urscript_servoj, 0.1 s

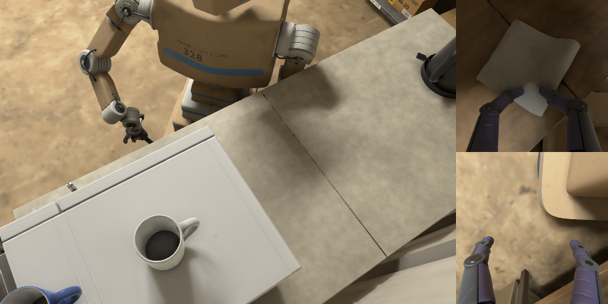R joints 26 38 -57 89 -60 -48 21, 262 -281 390, 0 0 -100, 0 100 0, 126, tips 0 -74 146, 0 74 147. L joints -15 0 6 66 -2 -15 93, 237 317 288, 48 6 -88, 12 -99 1, 24, tips 0 20 144, 0 -21 146. Torso joints 276. Camera 892 197 1837, -43 -6 -90, -24 97 5
servoj([0.4481, 0.6617, -0.9935, 1.5524, -1.0546, -0.8374, 0.3599]) # right
rq_move(0) # right
set_thumb([0.000, -0.074, 0.146]) # right
set_index([0.000, 0.074, 0.147]) # right
servoj([-0.2703, -0.0004, 0.1020, 1.1606, -0.0265, -0.2604, 1.6266]) # left
rq_move(206) # left
set_thumb([0.000, 0.020, 0.144]) # left
set_index([0.000, -0.021, 0.146]) # left
set_torso([0.276])

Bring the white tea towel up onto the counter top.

servoj([0.4485, 0.6622, -0.9925, 1.5549, -1.0575, -0.8382, 0.3627]) # right
servoj([-0.2870, -0.0356, 0.1097, 1.1513, 0.0198, -0.2514, 1.6264]) # left
rq_move(200) # left
set_thumb([0.000, 0.022, 0.145]) # left
set_index([0.000, -0.022, 0.147]) # left
